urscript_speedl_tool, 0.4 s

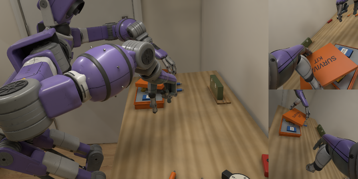R 52 348 642, 0 100 0, 69 0 73, 39, tips 15 9 124, 15 84 126, 6 43 74, -10 41 66. L 70 366 961, -1 100 -6, -86 2 50, 96, tips 15 19 120, 21 -113 121, 4 -113 122, -12 -113 118. Base. Camera 451, -5 41 91, 99 11 0

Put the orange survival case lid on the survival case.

speedl(in_tool([0.000, 0.000, 0.000, 0.00, 0.00, 0.00]), a=5) # right
rq_move(151) # right
set_thumb([0.000, 0.000, 0.000]) # right
set_index([0.000, 0.000, 0.000]) # right
set_middle([0.000, 0.000, 0.000]) # right
set_ring([0.000, 0.000, 0.000]) # right
speedl(in_tool([0.101, 0.024, 0.007, 0.02, 0.02, -0.57]), a=5) # left
rq_move(0) # left
set_thumb([0.000, 0.000, 0.000]) # left
set_index([0.000, 0.000, 0.000]) # left
set_middle([0.000, 0.000, 0.000]) # left
set_ring([0.000, 0.000, 0.000]) # left
set_base([0.000, 0.000, 0.000])
